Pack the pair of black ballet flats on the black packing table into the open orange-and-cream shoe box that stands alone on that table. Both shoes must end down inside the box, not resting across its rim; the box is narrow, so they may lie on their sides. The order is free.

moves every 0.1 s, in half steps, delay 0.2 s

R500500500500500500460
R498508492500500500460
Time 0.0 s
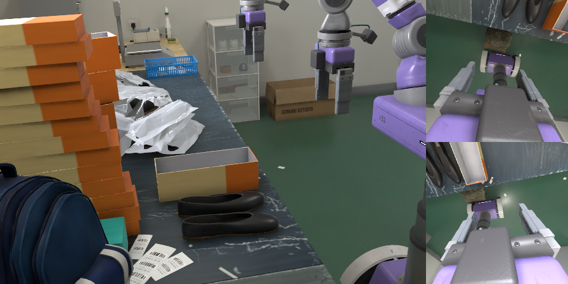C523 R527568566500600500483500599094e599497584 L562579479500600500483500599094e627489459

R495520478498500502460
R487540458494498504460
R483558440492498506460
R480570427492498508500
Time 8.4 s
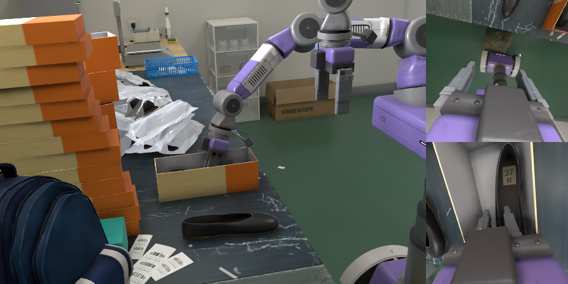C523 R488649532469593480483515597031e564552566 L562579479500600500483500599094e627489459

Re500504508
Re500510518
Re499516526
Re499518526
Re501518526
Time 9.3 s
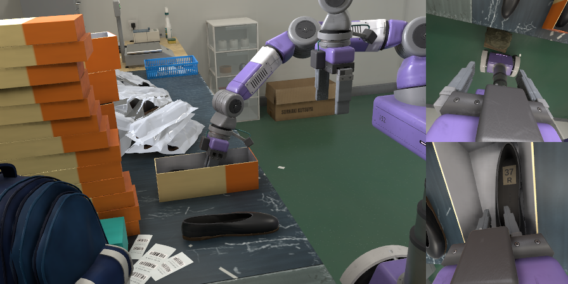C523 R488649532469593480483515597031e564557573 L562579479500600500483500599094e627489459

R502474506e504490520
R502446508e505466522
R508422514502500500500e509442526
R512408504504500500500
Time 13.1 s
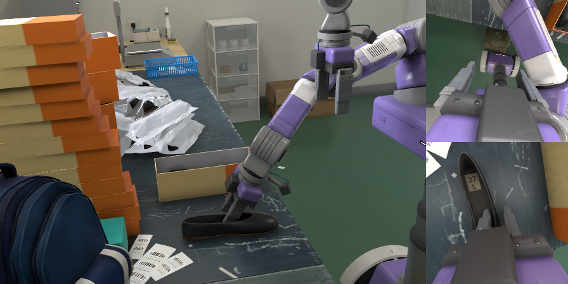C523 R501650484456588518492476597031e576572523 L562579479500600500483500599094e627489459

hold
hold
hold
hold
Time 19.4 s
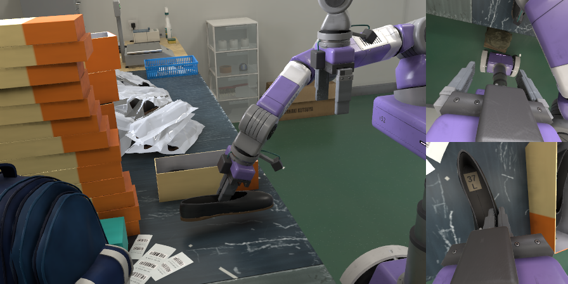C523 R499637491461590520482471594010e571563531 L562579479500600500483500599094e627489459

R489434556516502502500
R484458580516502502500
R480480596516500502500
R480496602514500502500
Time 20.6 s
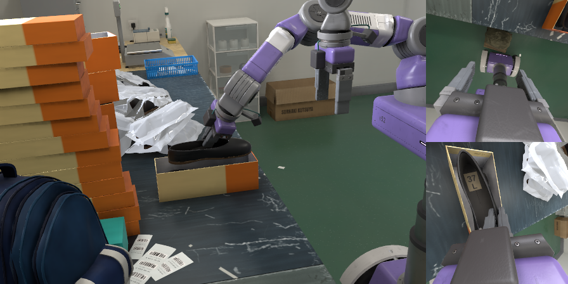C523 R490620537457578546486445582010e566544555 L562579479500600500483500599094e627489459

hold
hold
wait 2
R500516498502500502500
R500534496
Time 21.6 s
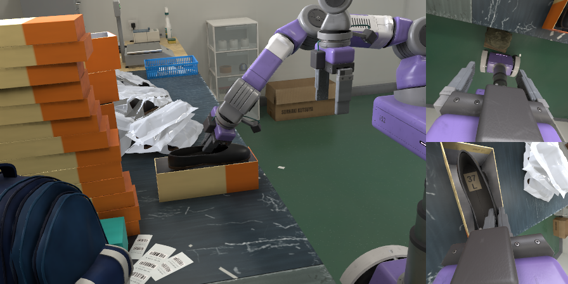C523 R489626537456577547487443581010e566548554 L562579479500600500483500599094e627489459

R502530494
R502526496
R500514496
R500504498
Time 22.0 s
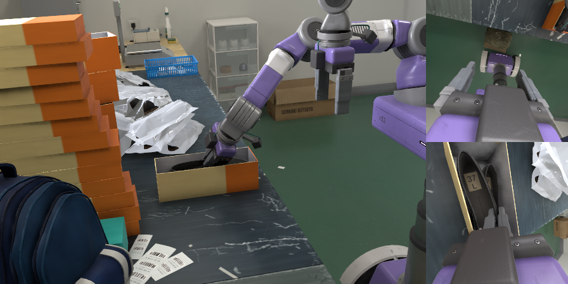C523 R489636536456576547487442581010e565555550 L562579479500600500483500599094e627489459

hold
hold
R500500500500500500521
hold
hold
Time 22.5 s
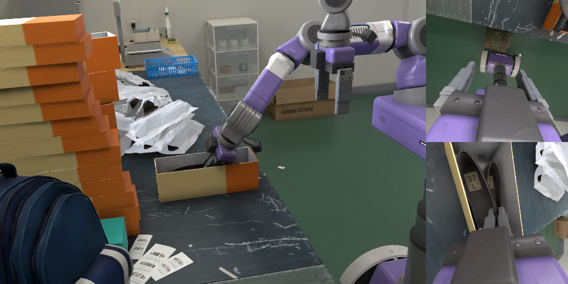C523 R489638536456576547488442581010e565557550 L562579479500600500483500599094e627489459

hold
hold
hold
R502492494e498502504
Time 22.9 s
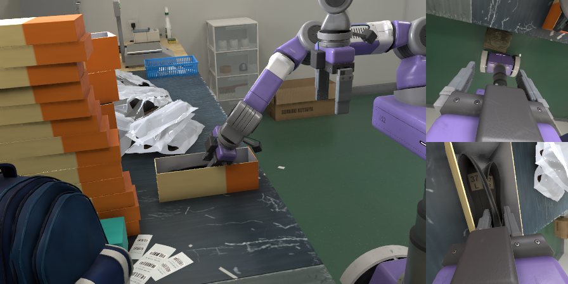C523 R489638536456576547488442581031e565557550 L562579479500600500483500599094e627489459

R506478486e500488500
R511462474e502476492
R515442462
R527436467492500498500
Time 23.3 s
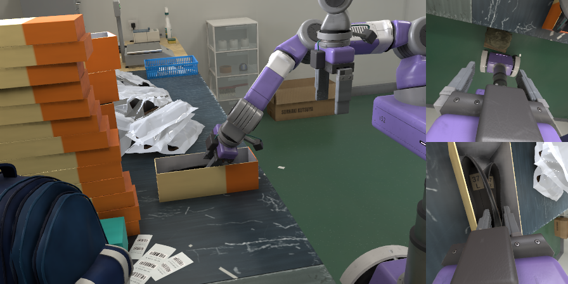C523 R490635534456576547487442581031e565556550 L562579479500600500483500599094e627489459

R544436489480500496500
R558446511470500493500
R563456526464500491500
R565460530462500491500e527426613
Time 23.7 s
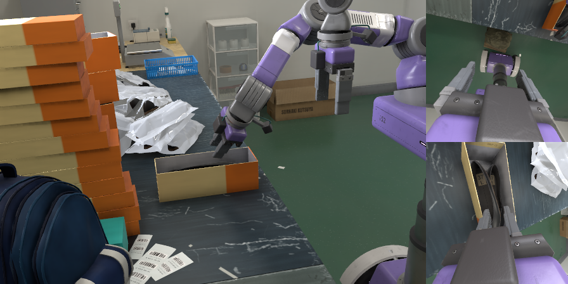C523 R498622529457581540486450586031e567543553 L562579479500600500483500599094e627490459

R565460530462500491500
R565460530462500491500
R565462530462500491500
R557466525466498493500
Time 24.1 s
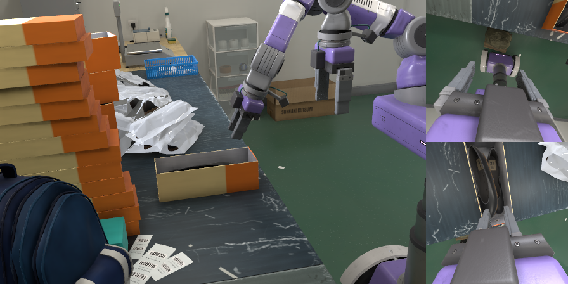C523 R511613535462591516484476596031e572526575 L562579479500600500483500599094e627489459

R542474519474498495500
R524484511484500496500
R510494504
hold
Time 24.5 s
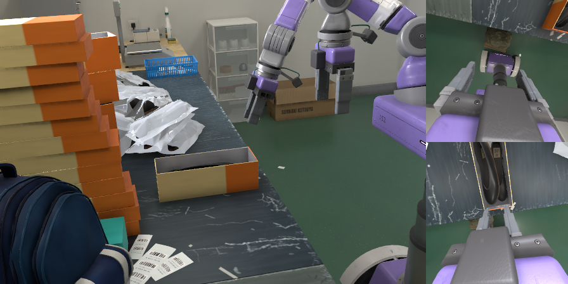C523 R522606540465594496482498598031e583516592 L562579479500600500483500599094e627489459

hold
hold
hold
hold
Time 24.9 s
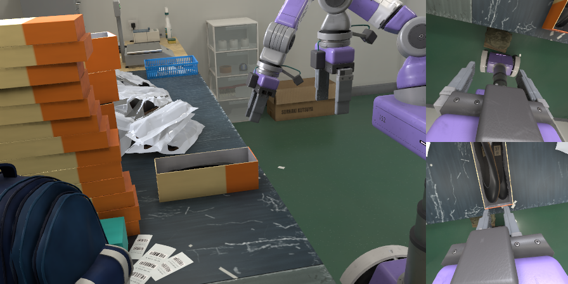C523 R523606540466594495483499598031e585515594 L562579479500600500483500599094e627489459

hold
hold
hold
hold
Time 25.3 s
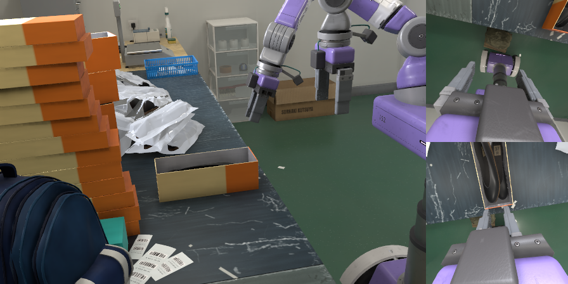C523 R523606540466594495483499598031e585515594 L562579479500600500483500599094e627489459

done
